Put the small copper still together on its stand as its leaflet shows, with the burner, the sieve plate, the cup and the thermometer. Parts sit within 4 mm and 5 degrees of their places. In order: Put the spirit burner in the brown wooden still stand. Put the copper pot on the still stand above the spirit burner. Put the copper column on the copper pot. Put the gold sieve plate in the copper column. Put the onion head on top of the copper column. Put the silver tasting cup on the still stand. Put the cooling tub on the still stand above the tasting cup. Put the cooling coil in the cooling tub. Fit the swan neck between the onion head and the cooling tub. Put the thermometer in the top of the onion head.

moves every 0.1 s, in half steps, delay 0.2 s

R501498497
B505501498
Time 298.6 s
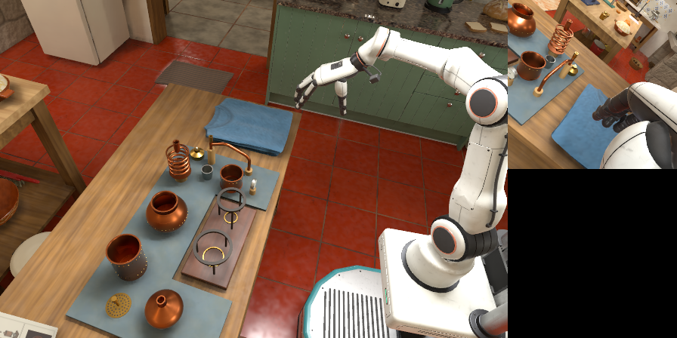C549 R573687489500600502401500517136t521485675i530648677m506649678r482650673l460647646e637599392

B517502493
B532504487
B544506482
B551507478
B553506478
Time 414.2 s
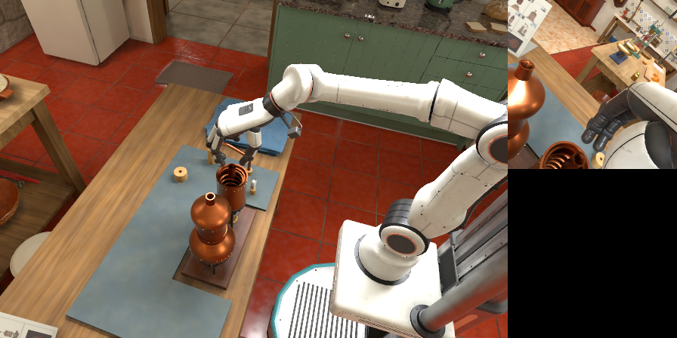C549 R496672408491600501400491502037t521537676i533596678m509595678r486557594l470556584e621592358

R504490531497528507500
R505490535497532507500t500501500i501499500m500499500
R503490537497534507500t500503500i500499500
R502490535497536507500t500501500
R503494537497536507500t500503500i500499500m500498500
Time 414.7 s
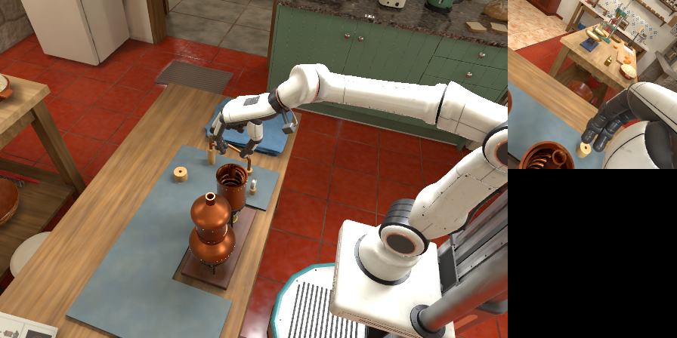C549 R496670416486599500405486527036t521538676i534595678m509595678r486557594l470556584e623593356

R503496537499536506500t500499500i500500501m500500501
R504500534499536506500
R502504532497534507500i500501500
R503508537497534507500i500499500
R504510538499536506500m500500499
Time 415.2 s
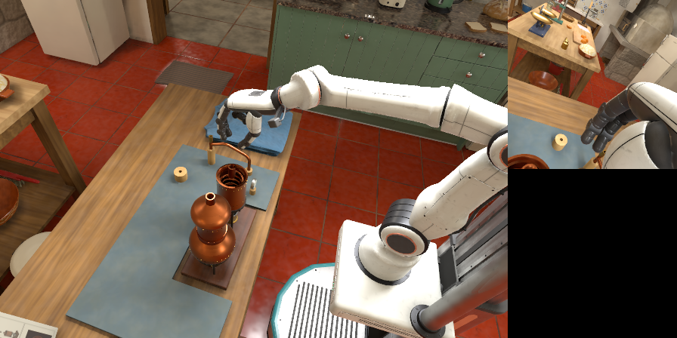C549 R496669426480598502420483558035t521539676i533595679m509594678r486557594l470556584e625593355

R503514537499536506500
R502518535499536506500
R503522537499534506500
R504524538499534506500t500499500
R503530537497536507500t500501500m500499500
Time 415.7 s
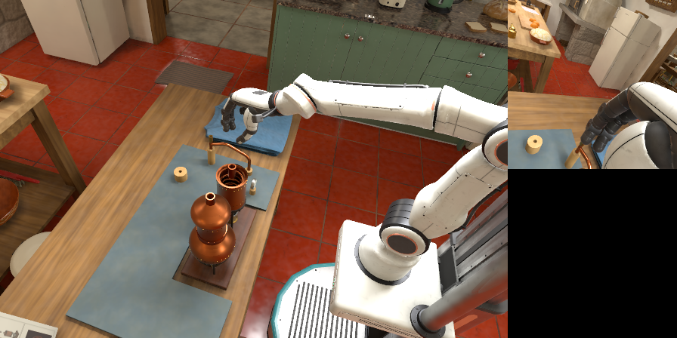C549 R496672437475597506445481581034t521539676i533594678m509594678r486557594l470556584e623593357

R500534536497536507500
R499536534499536506500
R501536533499536506500
R502540535499536506500
R500544536499534506500t500499500m500501500
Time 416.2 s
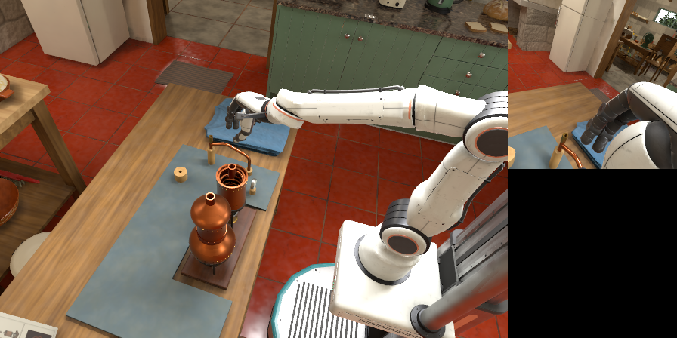C549 R497681447471595511477482595033t521539676i533594678m509594677r486557594l470556584e615592361

R500550536497534507500t500500501m500500501
R501554538497536507500
R500556539497536507500m500499500
R499554537497536507500
R501548531499532506500
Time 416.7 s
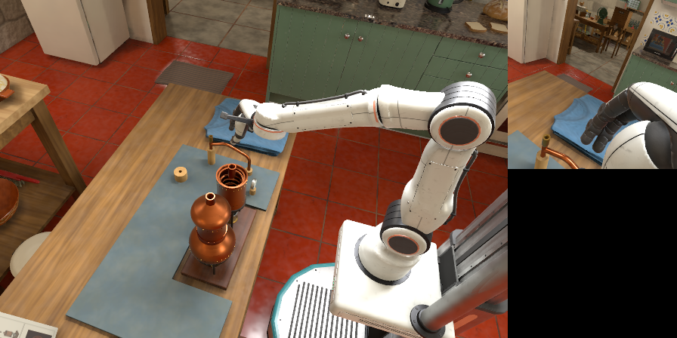C549 R497694458470594517510485598033t521539677i533594678m509594678r486557594l470556584e602593369

R504540524499526503500
R504528517499520503500
R501516512499512503500
hold
hold
